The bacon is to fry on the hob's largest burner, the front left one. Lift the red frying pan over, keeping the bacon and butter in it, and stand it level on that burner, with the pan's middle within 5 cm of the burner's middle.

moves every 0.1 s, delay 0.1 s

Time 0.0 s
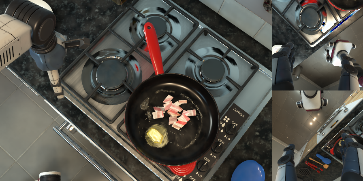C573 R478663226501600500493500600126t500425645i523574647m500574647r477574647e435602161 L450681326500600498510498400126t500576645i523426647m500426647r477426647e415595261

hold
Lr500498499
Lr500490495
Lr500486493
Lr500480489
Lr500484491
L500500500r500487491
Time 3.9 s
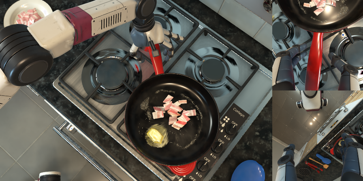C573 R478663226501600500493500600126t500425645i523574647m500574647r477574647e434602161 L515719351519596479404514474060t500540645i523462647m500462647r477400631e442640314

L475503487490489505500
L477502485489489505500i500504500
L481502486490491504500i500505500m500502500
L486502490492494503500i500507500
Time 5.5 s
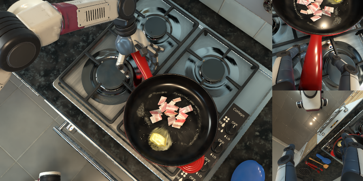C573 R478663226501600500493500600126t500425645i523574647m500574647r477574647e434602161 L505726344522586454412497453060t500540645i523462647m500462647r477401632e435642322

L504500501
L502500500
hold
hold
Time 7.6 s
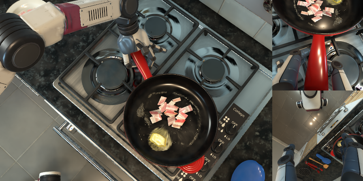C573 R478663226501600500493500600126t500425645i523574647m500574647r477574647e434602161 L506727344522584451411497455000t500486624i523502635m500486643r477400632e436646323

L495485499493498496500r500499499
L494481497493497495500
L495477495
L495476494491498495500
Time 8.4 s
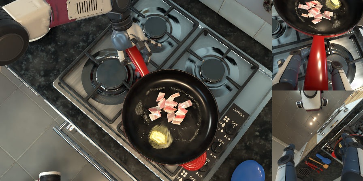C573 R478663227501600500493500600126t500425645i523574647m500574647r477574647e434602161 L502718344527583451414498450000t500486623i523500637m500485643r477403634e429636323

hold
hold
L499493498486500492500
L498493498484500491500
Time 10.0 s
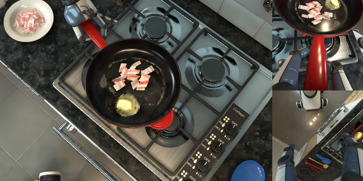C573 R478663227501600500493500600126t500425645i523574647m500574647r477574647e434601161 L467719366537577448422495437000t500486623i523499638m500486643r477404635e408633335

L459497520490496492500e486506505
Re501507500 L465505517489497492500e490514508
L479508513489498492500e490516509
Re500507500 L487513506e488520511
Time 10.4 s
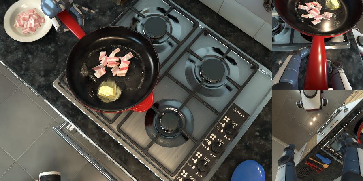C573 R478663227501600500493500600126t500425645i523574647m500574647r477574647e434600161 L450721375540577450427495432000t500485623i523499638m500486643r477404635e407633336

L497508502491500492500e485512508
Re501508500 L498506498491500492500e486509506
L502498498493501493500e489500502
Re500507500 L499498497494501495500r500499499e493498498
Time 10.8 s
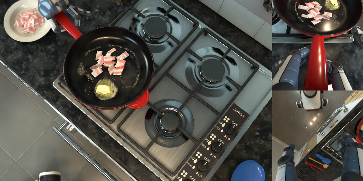C573 R478664227500600500493500600126t500425645i523574647m500574647r477574647e435601161 L446728377539578452428494431000t500485623i523498638m500486643r477404635e410638337

L500496499497501497500e495492496
Re500508500 L497499498497500498500e496494495
L499499499496500497500e493494497
L497499499495501497500i500511492e494497498
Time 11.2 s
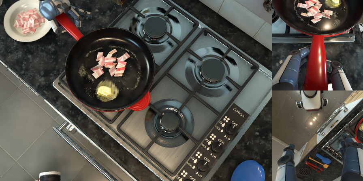C573 R478663227501600500493500600126t500425645i523574647m500574647r477574647e434600161 L447727377536582456428495431000t500485622i523500637m500486643r477406636e412635335

L499498500e493494498
Le495495498
Le495495498
hold
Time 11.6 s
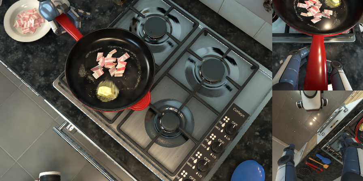C573 R478663226501600500493500600126t500425645i523574647m500574647r477574647e435601161 L447728376536582456428495431000t500484622i523500636m500486643r477406636e411635335

hold
L500505499505501503500t500497497i500506496m500507497r500499500
Lt500501500i500501500m500501500
L500502498t500502501i500496502m500499500
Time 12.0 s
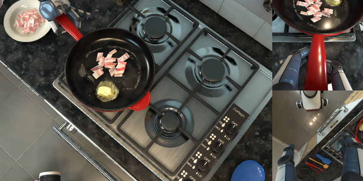C573 R478663227501600500493500600126t500425645i523574647m500574647r477574647e435601161 L447728377533585459428495431000t500484621i523503634m500486643r477406636e413634333

L499500500t500503502i500494503m500498500r500500501
L499499500499500499500t500504502i500494502m500497500r500499500
L499498500t500518511i500487505m500491501r500498499
L500497500t500534518i500474508m500481503r500495496
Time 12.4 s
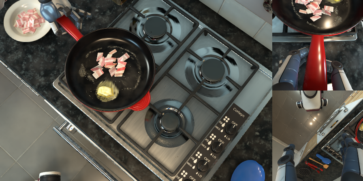C573 R478663226501600500493500600126t500425645i523574647m500574647r477574647e435601161 L447728376533585459428495431000t500487622i523498637m500483643r477405636e414634333

L500495500t500547519i500470508m500478503r500494495
L500490500501500501500t500538514i500475506m500484502
L500484499502500502500t500528508i500485503m500493501r500496496
L500474498504500504500i500492501
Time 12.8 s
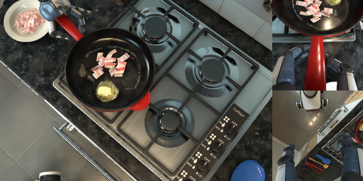C573 R478663226501600500493500600126t500425645i523574647m500574647r477574647e435601161 L447725376532586460428495431047t500527642i523468646m500463646r477401632e414631331

L500465497506500505500t500509502r500497497
L498460494507500506500
L495460491506500507500e511471469
L492462487506500506500i500499500e510472466
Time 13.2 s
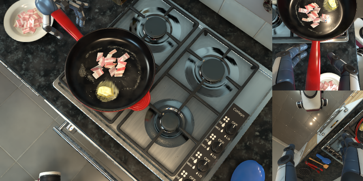C573 R478663226501600500493500600126t500425645i523574647m500574647r477574647e435601161 L446713374527590467428496430058t500538645i523463646m500462647r477401633e416622323

L491466484505500506500e506474466
L491474485504500505500
L493483489503501503500
L495492494
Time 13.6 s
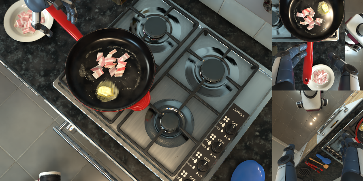C573 R478663226501600500493500600126t500425645i523574647m500574647r477574647e435601161 L443698369520595475429496430059t500539645i523463646m500462647r477401632e419611309

hold
hold
hold
hold
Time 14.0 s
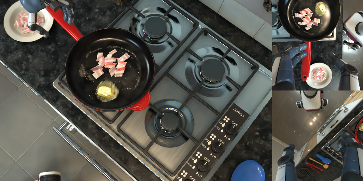C573 R478663226501600500493500600126t500425645i523574647m500574647r477574647e435601161 L442696367519595476428496430059t500539645i523463646m500462647r477401632e418609307

hold
hold
hold
hold
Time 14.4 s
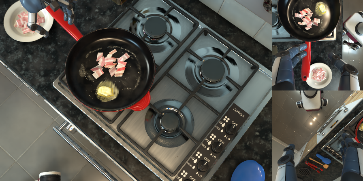C573 R478663226501600500493500600126t500425645i523574647m500574647r477574647e435601161 L442696367519595475428496430059t500539645i523463646m500462647r477401632e418609307

hold
hold
hold
hold
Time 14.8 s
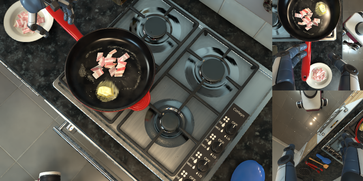C573 R478663226501600500493500600126t500425645i523574647m500574647r477574647e435601161 L442696367519595475428496430059t500539645i523463646m500462647r477401632e418609307

done
